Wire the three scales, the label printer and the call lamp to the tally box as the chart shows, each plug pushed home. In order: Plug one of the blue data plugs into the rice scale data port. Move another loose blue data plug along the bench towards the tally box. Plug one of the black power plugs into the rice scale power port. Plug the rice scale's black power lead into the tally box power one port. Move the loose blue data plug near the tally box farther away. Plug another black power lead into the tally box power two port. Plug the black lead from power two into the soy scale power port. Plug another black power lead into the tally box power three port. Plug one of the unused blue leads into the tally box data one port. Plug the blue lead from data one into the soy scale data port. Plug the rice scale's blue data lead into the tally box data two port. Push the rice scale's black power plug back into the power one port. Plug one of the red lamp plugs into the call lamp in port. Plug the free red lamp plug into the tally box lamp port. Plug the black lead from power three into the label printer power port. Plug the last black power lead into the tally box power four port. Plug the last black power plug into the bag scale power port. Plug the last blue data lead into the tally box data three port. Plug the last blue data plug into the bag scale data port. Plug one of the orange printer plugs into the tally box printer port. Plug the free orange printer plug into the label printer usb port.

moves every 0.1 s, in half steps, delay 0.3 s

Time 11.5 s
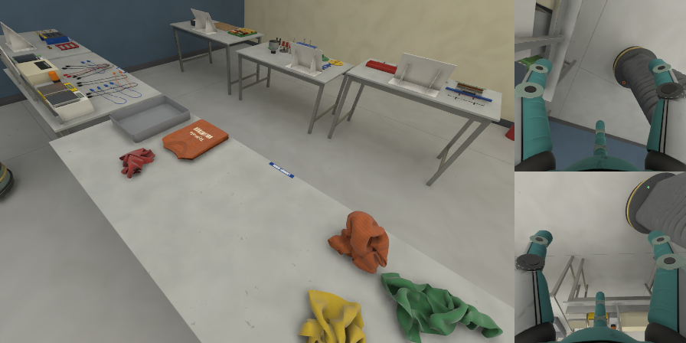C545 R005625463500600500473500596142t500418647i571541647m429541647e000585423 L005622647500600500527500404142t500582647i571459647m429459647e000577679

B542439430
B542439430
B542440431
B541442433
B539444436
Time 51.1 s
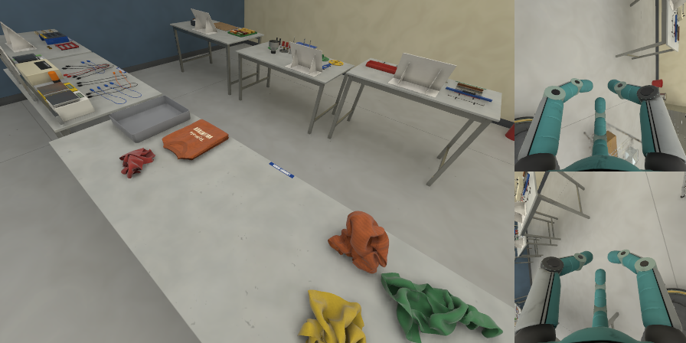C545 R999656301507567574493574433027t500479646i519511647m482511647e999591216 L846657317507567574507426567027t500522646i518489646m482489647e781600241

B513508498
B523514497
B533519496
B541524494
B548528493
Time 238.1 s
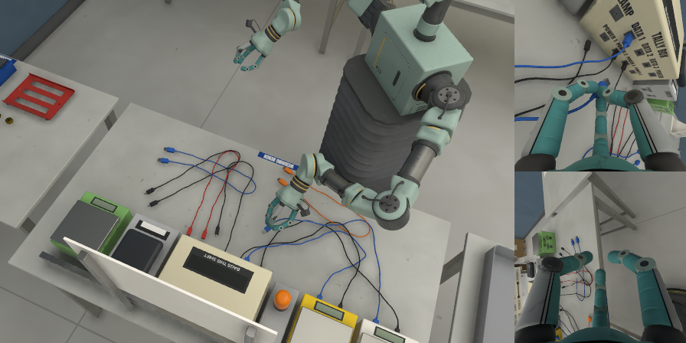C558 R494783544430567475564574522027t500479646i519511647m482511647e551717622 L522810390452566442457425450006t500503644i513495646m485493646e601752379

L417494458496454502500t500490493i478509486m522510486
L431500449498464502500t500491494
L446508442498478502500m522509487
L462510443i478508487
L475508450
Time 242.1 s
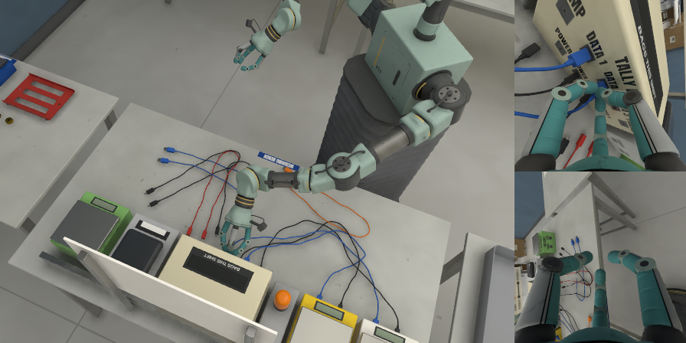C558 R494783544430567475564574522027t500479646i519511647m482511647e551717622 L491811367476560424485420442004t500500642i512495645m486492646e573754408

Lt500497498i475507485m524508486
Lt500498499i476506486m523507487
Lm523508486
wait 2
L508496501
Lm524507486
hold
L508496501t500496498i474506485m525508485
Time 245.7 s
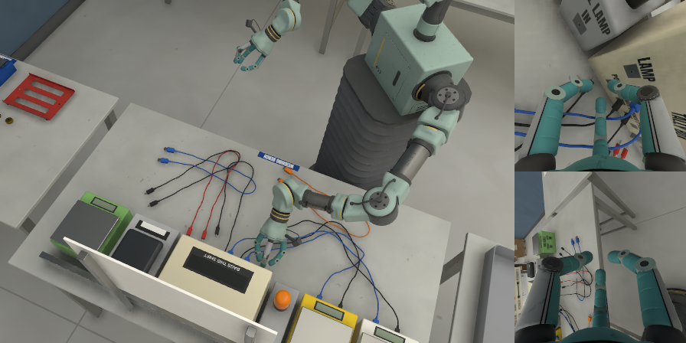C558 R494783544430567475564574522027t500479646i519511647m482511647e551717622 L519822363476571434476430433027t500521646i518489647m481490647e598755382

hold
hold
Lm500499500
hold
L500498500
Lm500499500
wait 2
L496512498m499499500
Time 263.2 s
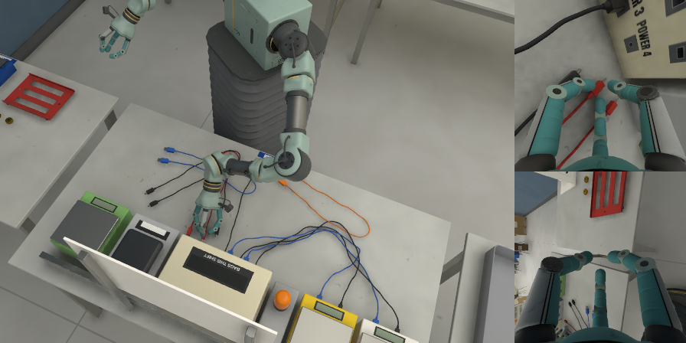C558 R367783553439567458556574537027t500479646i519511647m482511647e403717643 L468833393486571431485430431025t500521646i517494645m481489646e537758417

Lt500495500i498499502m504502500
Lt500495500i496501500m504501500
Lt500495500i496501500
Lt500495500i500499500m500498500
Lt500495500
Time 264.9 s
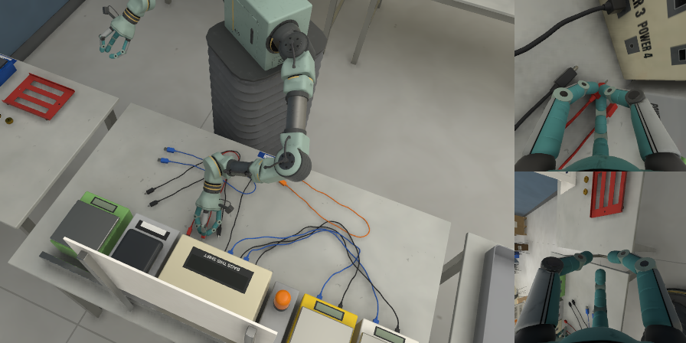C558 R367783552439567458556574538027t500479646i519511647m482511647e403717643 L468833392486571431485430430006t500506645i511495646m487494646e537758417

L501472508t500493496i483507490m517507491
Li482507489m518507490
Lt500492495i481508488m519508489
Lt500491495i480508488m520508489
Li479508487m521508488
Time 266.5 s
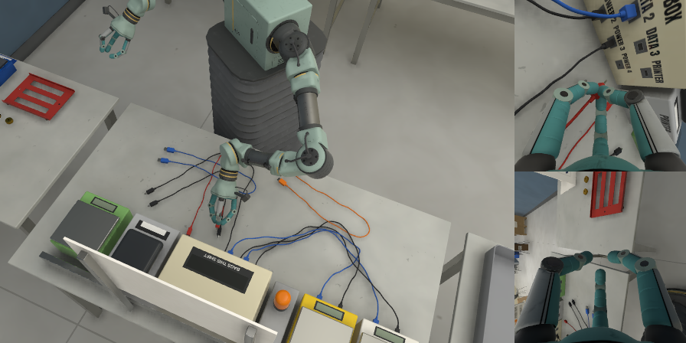C558 R367783552439567458556574538027t500479646i519511647m482511647e403717643 L483818396483569430483428433003t500504644i510495646m487494646e555749415

L630488449494508502500
L625498436494508502500
L621512428496508502500
L615522421496508502500t500493496m524507486
L610530417496510502500i476508485
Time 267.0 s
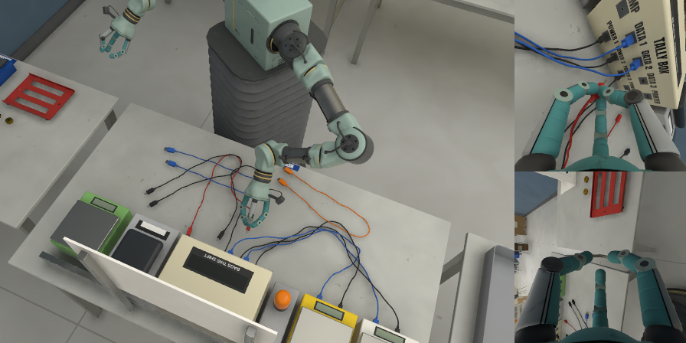C558 R367783552439567458556574538027t500479646i519511647m482511647e403717642 L509813391479566428481425437003t500503644i510495646m487494646e581737422

L604536415496510502500m524507485
L592540410
L576544409498506500500i476507484
L552542409498504500500t500494496
L528536416t500494497
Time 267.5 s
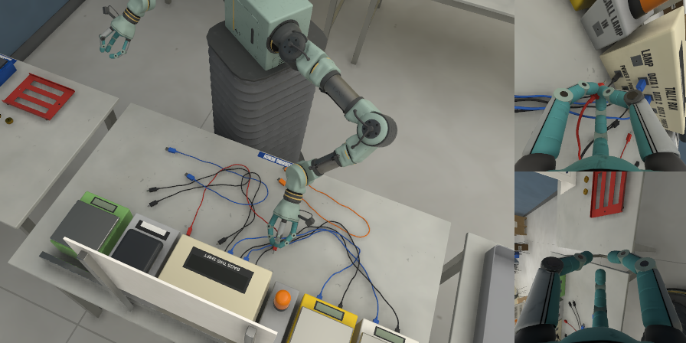C558 R367783552439567458556574538027t500479646i519511647m482511647e403717642 L531817375474563427478423440003t500503644i510495646m487494646e594728429

L507524430i476507485m525506485
L496512446t500495497
L494502468
hold
L500496496
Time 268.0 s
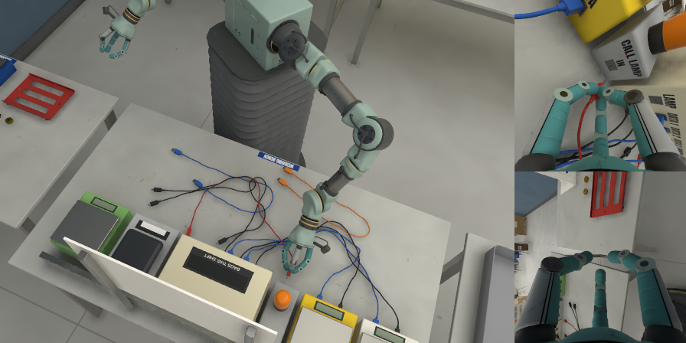C558 R367783552439567458556574538027t500479646i519511647m482511647e403717642 L541826357471563428476422442003t500503644i510495646m487494645e590732427

Lt500495498
Lt500496498
Li475506485
L504498500496502502500t500492495i470510478m531510477
L508498499492504503500t500491495i469511477m532510476
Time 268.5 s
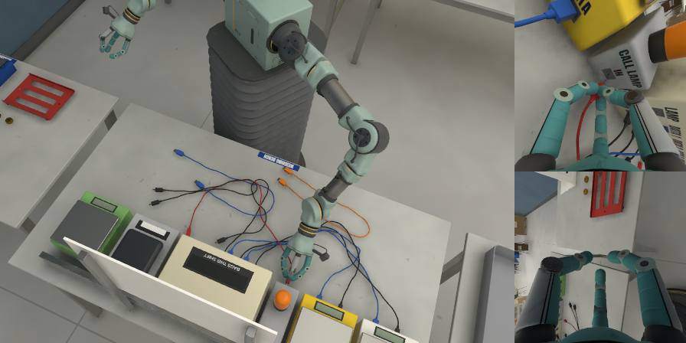C558 R367783552439567458556574538027t500479646i519511647m482511647e403717642 L540826353471563428477422442003t500503644i510495646m487494645e588734426

L510498497490504503500i469511476m533510476
L506498498492504503500t500492495i470510478m530509479
L502496496
L498496494t500493496i470509478
L497496492m531509479
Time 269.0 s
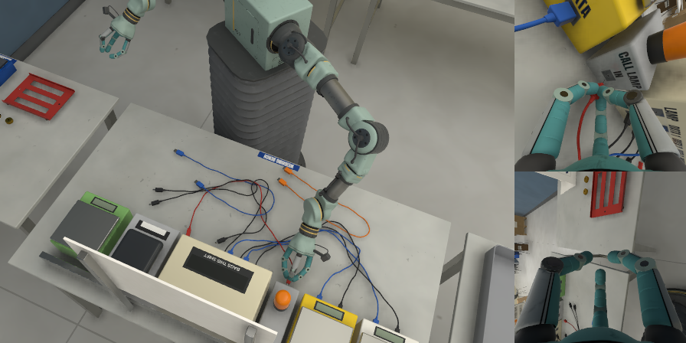C558 R367783552439567458556574538027t500479646i519511647m482511647e403717642 L541826352470560426477420445002t500503644i510495645m488494645e588734426

L497498490
L497498490
L497496490t500494496m531508478
L497496492
L497496490t500494497i469509478
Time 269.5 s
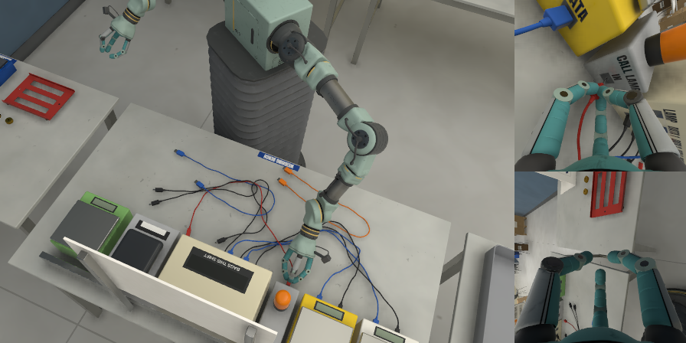C558 R367783552439567458556574538027t500479646i519511647m482511647e403717642 L540826351468558425477419446002t500503644i510495645m488494645e587735425

L497498490
L495498488t500495497
L495498488
L495498488
L495498486t500495498m532508478
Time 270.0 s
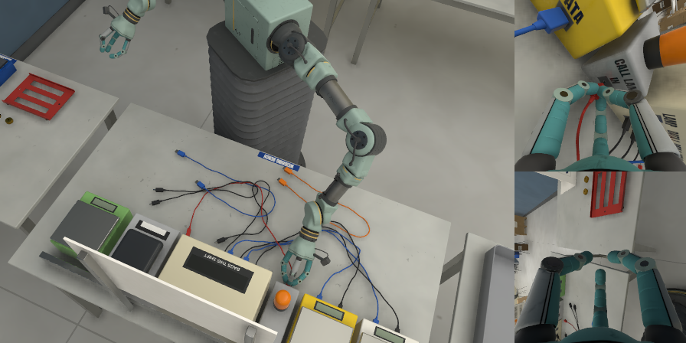C558 R367783552439567458556574538027t500479646i519511647m482511647e403717642 L540826349468558425477419446002t500503644i510495645m488494645e587736425

L493498484t500496498
L493498482
L491498481i469509477
L493498484
Lt500497499
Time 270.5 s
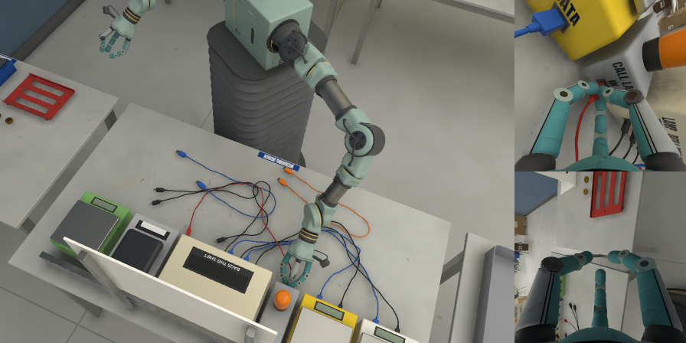C558 R367783553439567458556574537027t500479646i519511647m482511647e403717642 L539826347468559425477419446002t500503644i510495645m488494645e586736424

L495498490
L498498494t500498499m532508477
L500498498
L500498500
L500498502i468509477
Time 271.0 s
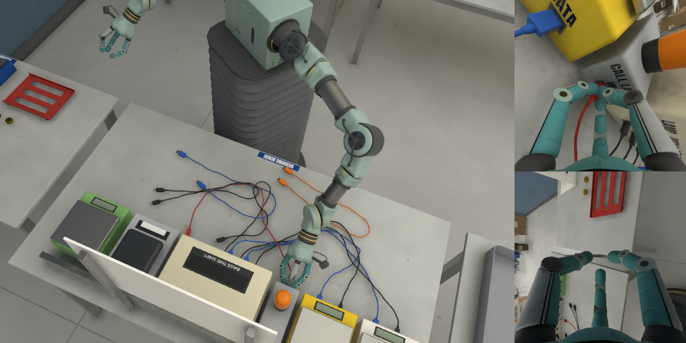C558 R367783553439567458556574537027t500479646i519511647m482511647e403717642 L539826346469559426477419446002t500502644i510494645m488493645e585737424

hold
hold
Lm532508477
hold
hold
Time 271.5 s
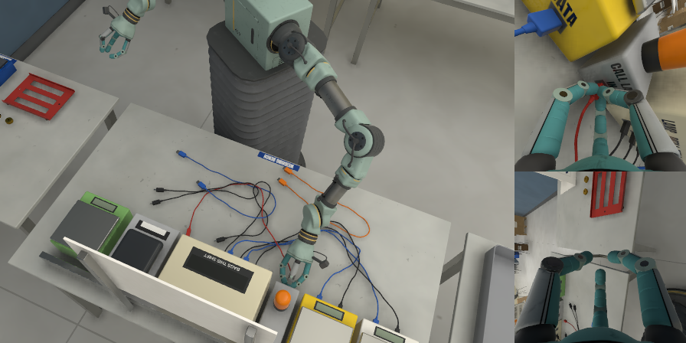C558 R367783552439567458556574538027t500479646i519511647m482511647e403717642 L539826347468558425477419446003t500503644i510494645m488494645e585736424

L500498502t500499499i483506490m517506490
Lt500499500i499500500m501500500
L502498506t500501500i501499500m499499500
L503496510t500503500i502498500m498498500
L502488524t500504500i502498500m498498500
L501476542t500513501i506495500m493495500
L492464562t500513502i507495500
L479454577500498500500t500512502i507495500m496497501
L458452591502496498500i502499501m501500501
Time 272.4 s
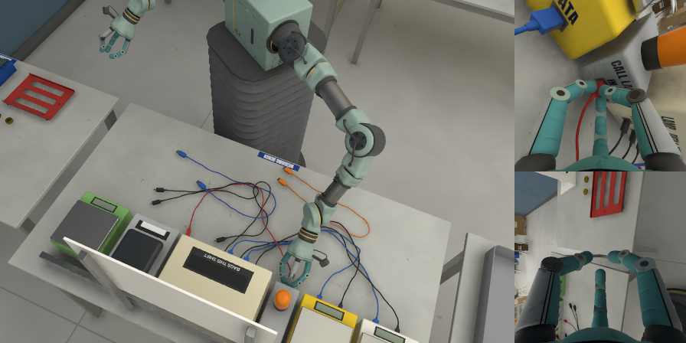C558 R367783552439567458556574538027t500479646i519511647m482511647e403717642 L539826348468558425477419447011t500507644i514493646m485492645e586736425

L439454600504494498500t500503501
L423460603506492496500i498501500
L411466602508492497500m501500500
L403470600508492497500
L395474597508492497500
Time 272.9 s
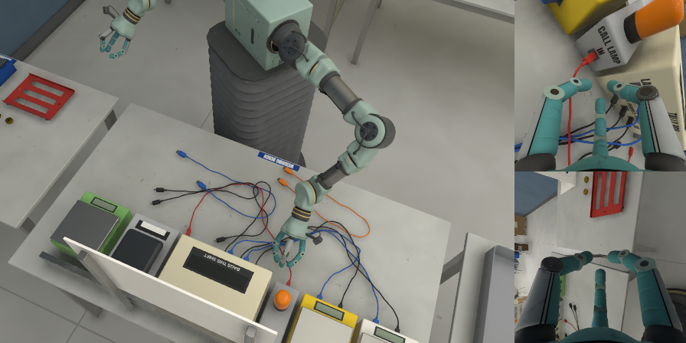C558 R367783552439567458556574538027t500479646i519511647m482511647e403717642 L532818364470559425478419445027t500520646i520489647m481489646e592730428

L388482591508490499500
L380490580506490498500
L375500572506490498500
L371504566506490496500e375574458
L371506564506490498500e362568463
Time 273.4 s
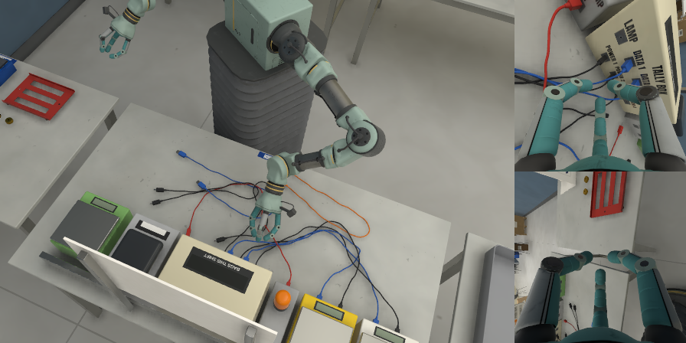C558 R367783552439567458556574538027t500479646i519511647m482511647e403717642 L512813383476564427480423439027t500521647i519489646m482489646e586734424

L371506564506492498500e356566472
L373510566504492498500e351564482
L373510564504490498500e348566494
L374514560504490498500e347560504
L378518554504490498500
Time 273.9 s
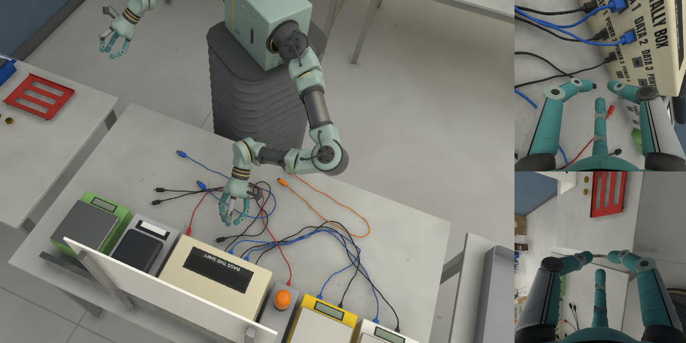C558 R367783552439567458556574538027t500479646i519511647m482511647e403717642 L487815396482567428483426435027t500521647i519489646m482489646e563748417

L391524545504492498500
L410530534504494500500
L434534522504496500500
L457534511502496500500
L478524505
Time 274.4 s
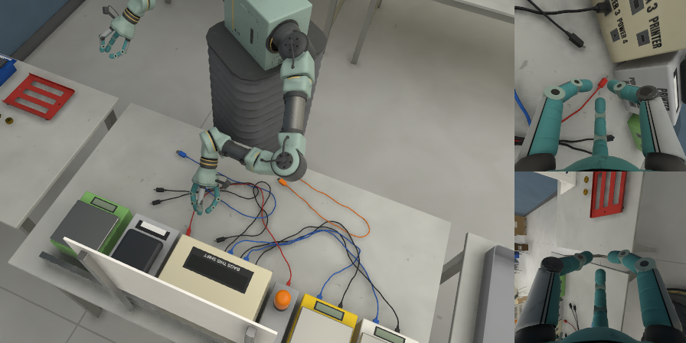C558 R367783552439567458556574538027t500479646i519511647m482511647e403717642 L463819407487570429486428432027t500521647i519489646m482489646e534760417

hold
hold
hold
hold
L501506486500498500500
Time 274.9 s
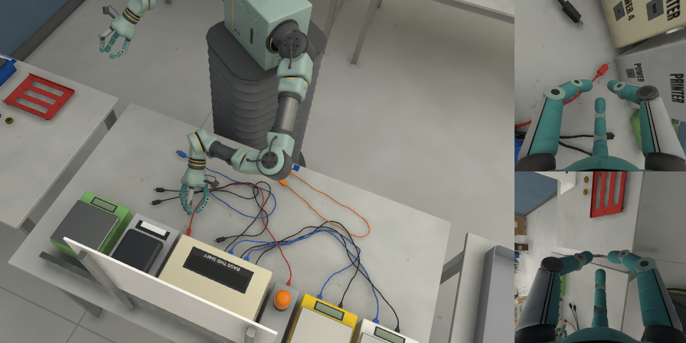C558 R367783552439567458556574538027t500479646i519511647m482511647e403717643 L456824409489571430488429430027t500521647i519489646m482489646e524764421

L498514470502496502500
L497524452502494502500
L496530442502494502500
L496538442500494500500
L496540446500496500500
L497538460
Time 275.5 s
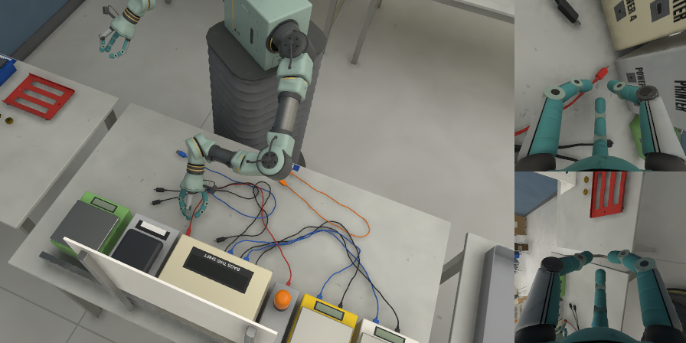C558 R367783552439567458556574537027t500479646i519511647m482511647e403717643 L455827404490571430490430430027t500521647i519489646m482489646e524764421

L498532472
L501520486
L502510494
hold
Li501497502
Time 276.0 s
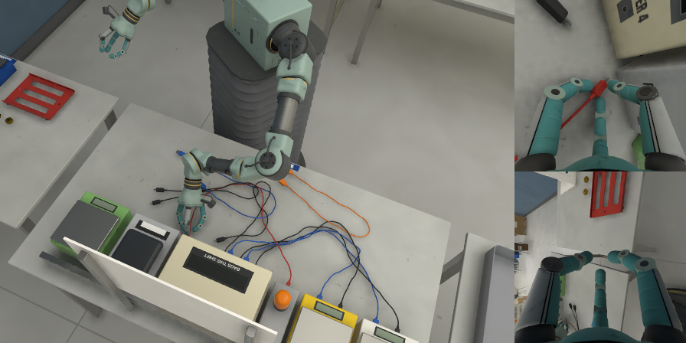C558 R367783552439567458556574538027t500479646i519511647m482511647e403717643 L454834395492571430491430430025t500521647i518490646m482490646e523766422

Lm499496502
Lt500496500i498498502m502498502
Lt500495500i497499501m503499501
Lt500495500i496500501m504500501
Lt500495500i496500501m504500501
Lt500495500i496500501m504500501
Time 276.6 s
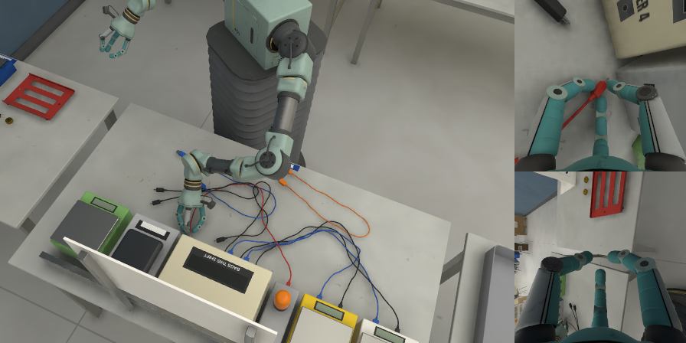C558 R367783553439567458556574537027t500479646i519511647m482511647e403717642 L454835395492571430491429430021t500519647i517493646m484493646e523766422

Lt500495500i500497501m500497501
Lt500495500
Lt500495500
Lt500495497i491503496m509503496
Lt500489493i483508491m517508491
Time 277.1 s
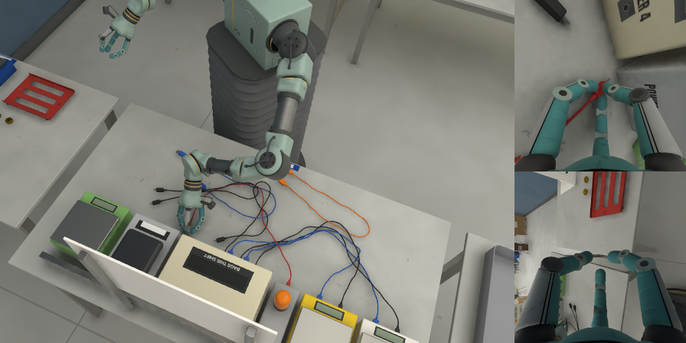C558 R367783553439567458556574537027t500479646i519511647m482511647e403717642 L454835394492571430491429430010t500511647i513495646m487495646e523766422

L504502500t500485490i477512485m524512485
L502492502i478510486m522510486
L504480504
L504464506
L505452508t500489494i478509486m522509486
L505448512
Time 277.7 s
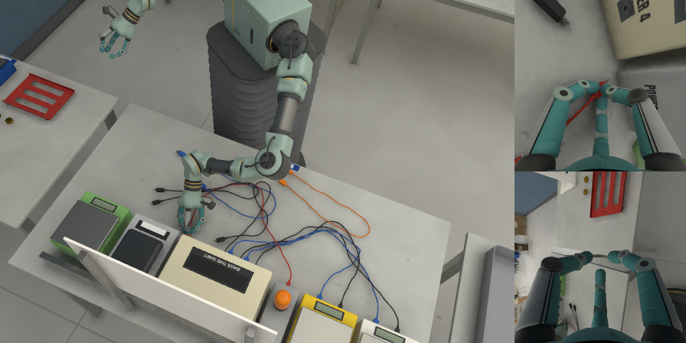C558 R367783552439567458556574537027t500479646i519511647m482511647e403717642 L454835394492571430491429430006t500508645i512497646m488497646e523766422

L505454512
L501466510
hold
L502492502500498500500t500490494i477508486m523508486
hold
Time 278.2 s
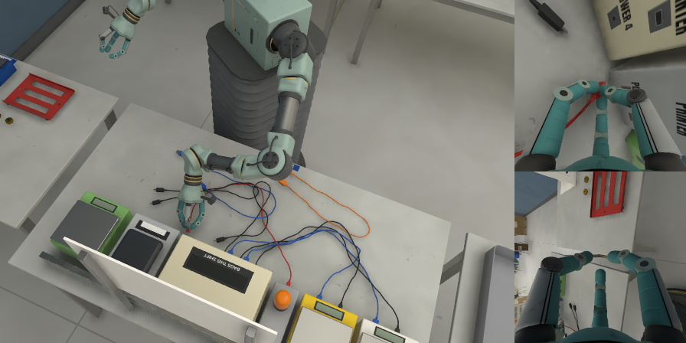C558 R367783552439567458556574538027t500479646i519511647m482511647e403717643 L454828396492571430491430429004t500506644i512496646m488496646e524763420

hold
hold
L520496505500502500500
L537494511498504500500
L561494516498508500500
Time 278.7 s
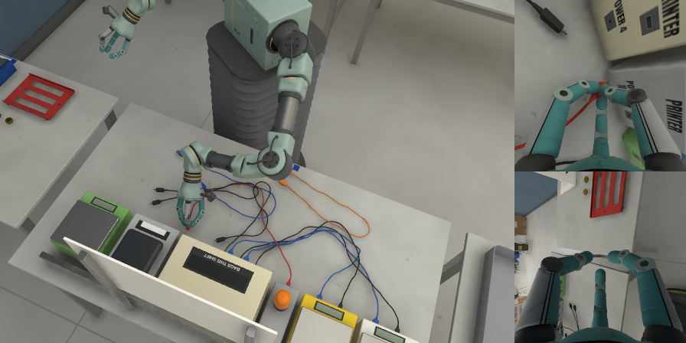C558 R367783552439567458556574538027t500479646i519511647m482511647e403717643 L454826396492571430492430429004t500506644i512496646m489496646e524763420

L577492521496510502500t500491495i476508485m524508485
L589492522496510502500
L597492522496510502500
L599492521496510500500e587476492
L599492519496512500500e589472494
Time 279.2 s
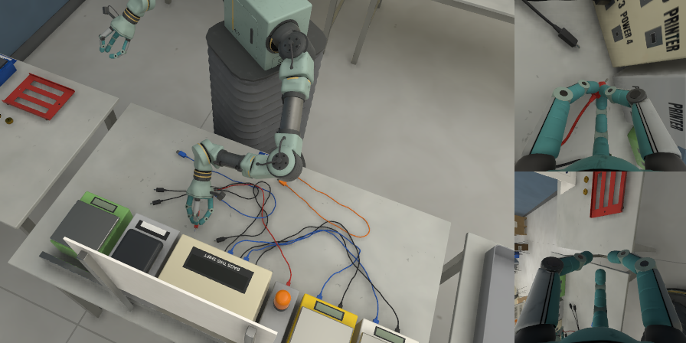C558 R367783552439567458556574538027t500479646i519511647m482511647e403717643 L463825399489570429489429431004t500506644i511496646m489496646e532762419

L599494515496512500500e588470498
L600496511496512502500i475507485m525507485
L600496507496510502500
L600498507496512502500
L598496505498512500500t500492496i476506485m524506485
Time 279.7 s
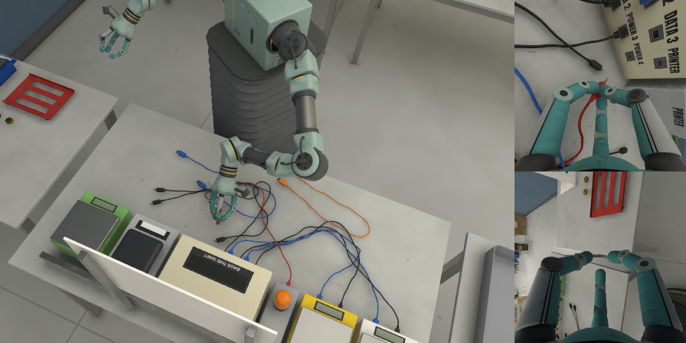C558 R367783552439567458556574538027t500479646i519511647m482511647e403717643 L482824402483568429484427434004t500506644i511496646m489496646e550758417

L598496505498512500500t500493496
L598496501496512502500
L602496499496512502500m525506485
L603494495496512502500t500494497
L601490493496510502500
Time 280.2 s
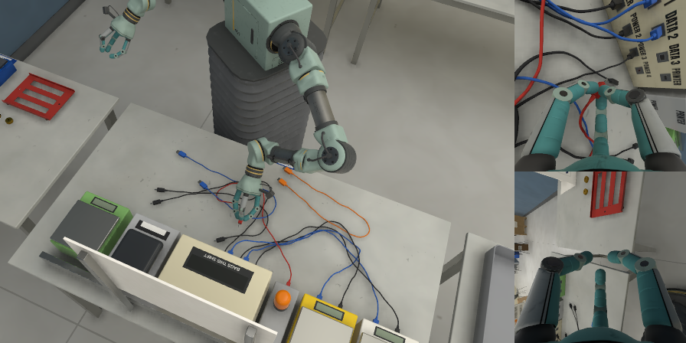C558 R367783552439567458556574538027t500479646i519511647m482511647e403717642 L501824403477566429480425437004t500505644i511495646m489495646e568750419

L597484484498510502500i475506485
L592476476
L575464459498504500500
L556456444t500495497m525506484
L531456428
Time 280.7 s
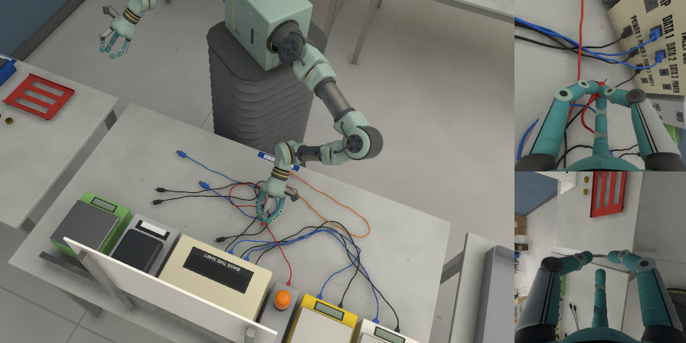C558 R367783552439567458556574538027t500479646i519511647m482511647e403717642 L521822401471564429476423440004t500505644i511495646m489495646e585738424

L509460418m526506484
L492468411i475506484
L480472408t500496498
L474478408
L470484410
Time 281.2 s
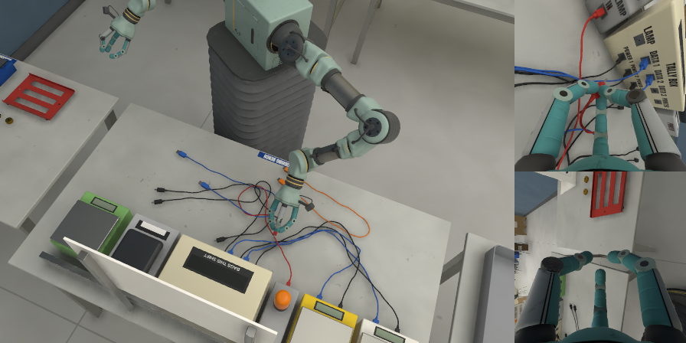C558 R367783552439567458556574538027t500479646i519511647m482511647e403717642 L529815388471564429475423441004t500505644i511495646m489495646e594726429

L468488416
L467490422i474506484
L472494436
L479496451t500497498
L488498469
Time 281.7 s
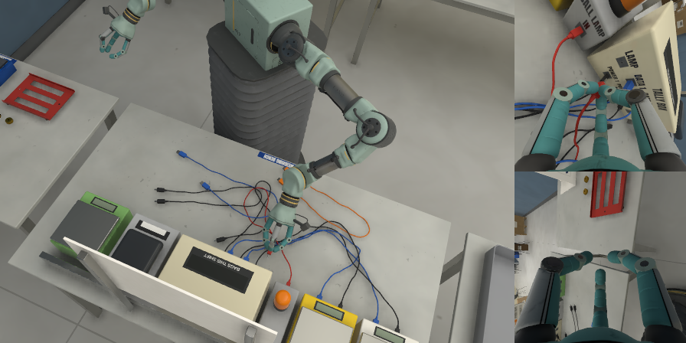C558 R367783552439567458556574538027t500479646i519511647m482511647e403717642 L523812370471564429475423441004t500505644i511495646m489496646e592728428

Lt500497499
Lm527505483
Lt500497499
hold
hold
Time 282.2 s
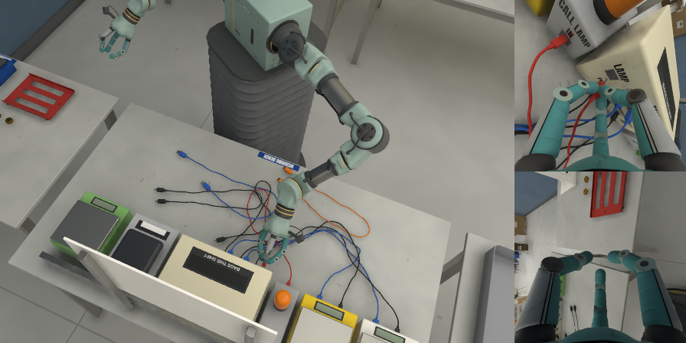C558 R367783552439567458556574538027t500479646i519511647m482511647e403717642 L520812362471564429475423441004t500506644i511495646m489496646e589731426

Lt500498499
hold
L500496504
Li473506483
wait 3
L500496498500504500500t500496498i468509477m532509477
L498494496498506500500t500494497i467510475m534510474
L499494492m533509475
L499496492i468509477m532508477
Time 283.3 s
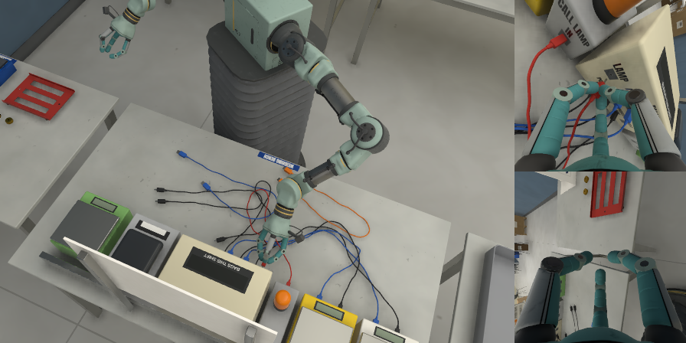C558 R367783552439567458556574538027t500479646i519511647m482511647e403717642 L519812362471564429475423441004t500506644i511495646m489495646e588731426

L497498490
L497498490t500495497
L497498490
L497496490
L497496490t500496498i468508477
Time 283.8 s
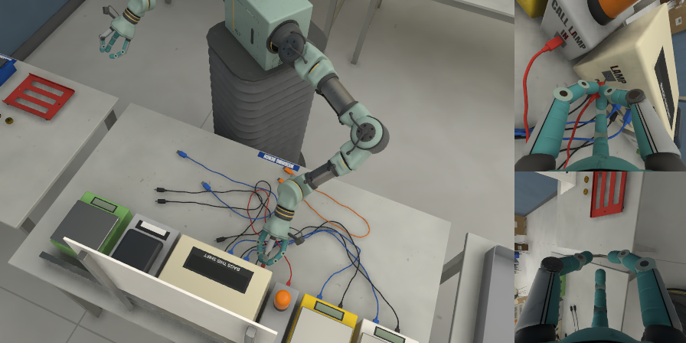C558 R367783552439567458556574538027t500479646i519511647m482511647e403717642 L519812360469563429474423442003t500505644i511496646m489496646e588731425

L497494488m533508476
L495496488
L495498488
L495498488
L495498486t500497498
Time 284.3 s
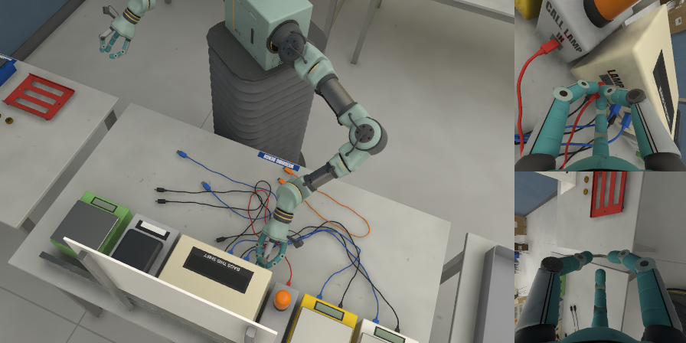C558 R367783552439567458556574538027t500479646i519511647m482511647e403717642 L518812358469563429474423442003t500505644i511495646m489496646e587732425

L495498486t500497499i467508476
L495498484
L493498480
L493500480
hold
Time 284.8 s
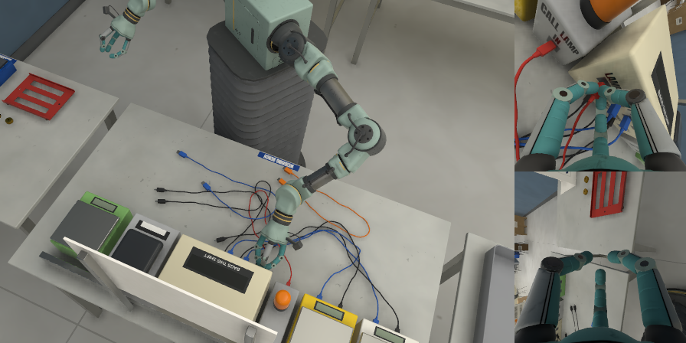C558 R367783553439567458556574537027t500479646i519511647m482511647e403717642 L517812356469563429474423442003t500505644i511495645m489495646e586733424

hold
L497498492
L500498498
L502498500
L502498502
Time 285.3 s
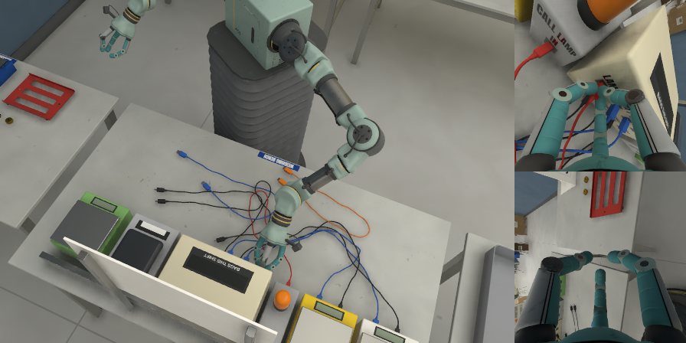C558 R367783553439567458556574537027t500479646i519511647m482511647e403717642 L517811355469564429474423442003t500504644i511494645m489494646e586734424

hold
hold
hold
Lt500498499i476511484m525511483
L500498502t500499500i490503496m510502496
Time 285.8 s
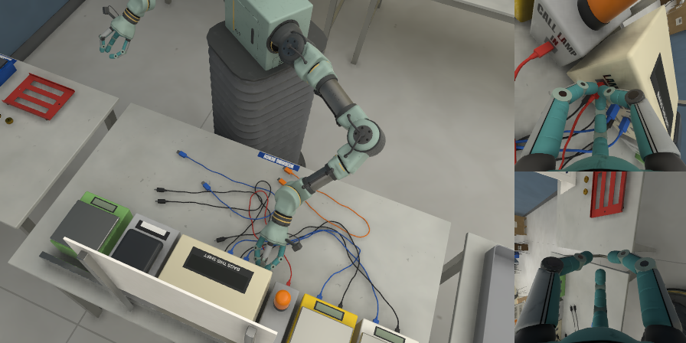C558 R367783552439567458556574538027t500479646i519511647m482511647e403717642 L517811355469563429474423442003t500504644i511494645m489494646e586733424

L502496506t500501500i500499500m500499500
L503494512t500502500i501498500m499498500
L506486524t500503500i502498500m498498500
L509476543500502500500t500504500i502498499m497498499
L506468565502512500500t500512501i506495499m493495500
L498468584504526498500t500512502i507494500m495496501
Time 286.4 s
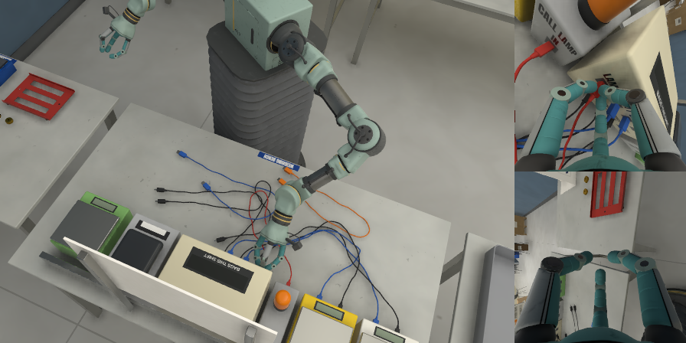C558 R367783552439567458556574538027t500479646i519511647m482511647e403717642 L517811356469563429474422443008t500506644i514493646m487494646e586733424

L480484597506538496500t500510502i504497501
L463502602506544496500t500505501i500500501
L447522599506548496500
L442532592506548496500
L436544586506550494500
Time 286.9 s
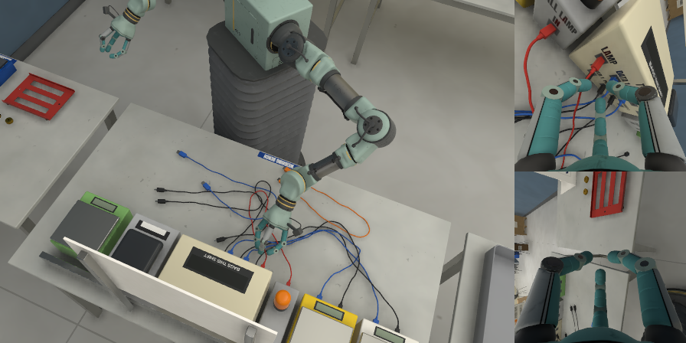C558 R367783552439567458556574537027t500479646i519511647m482511647e403717642 L516807370460565435465424445027t500519646i520488646m481489647e592727428

L435550580506548494500
L437556566504546494500
L447558551504540496500
L458552533502532496500
L470542522502524498500
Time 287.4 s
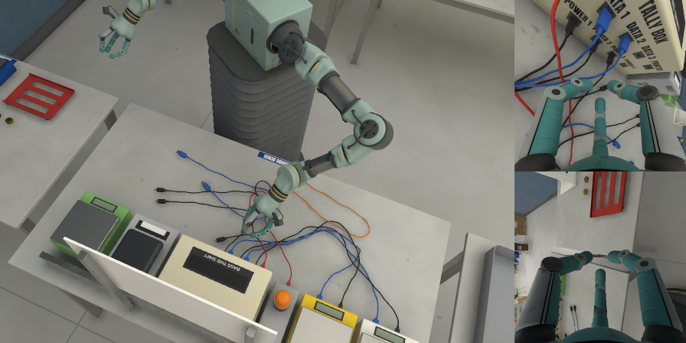C558 R367783552439567458556574538027t500479646i519511647m482511647e403717642 L504815388444569454446428456027t500521646i518489647m481489647e590729427

L483526513500516498500
hold
hold
hold
hold
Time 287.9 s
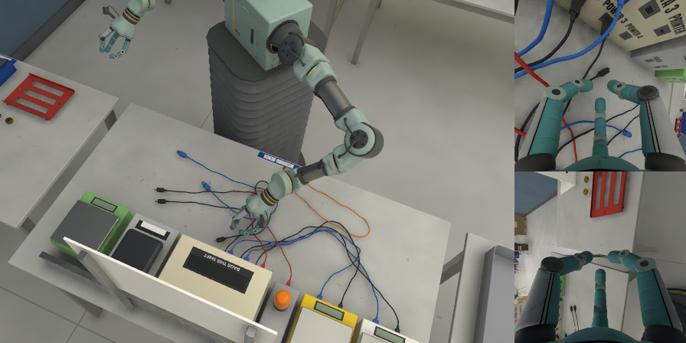C558 R367783552439567458556574538027t500479646i519511647m482511647e403717642 L496824394438571466437429467027t500521646i518489647m481489647e585736424

L487502491
L471508480
L454518471502500500500
L446526466
L446538470
L453544477500502502500
